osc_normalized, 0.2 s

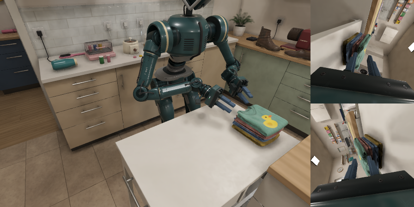R 494 -73 911, 94 26 -24, -24 -2 -97, 30. L 486 70 912, 94 -28 -21, 22 1 98, 30. Base. Camera 892 -726 1402, -71 41 -57, 50 86 0

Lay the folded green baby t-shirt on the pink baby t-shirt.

[-0.003, 0.001, 0.007, 0.000, 0.015, -0.001, 0.45, -0.003, 0.002, 0.006, -0.003, 0.010, -0.001, 0.45, 0.000, 0.000, 0.000]
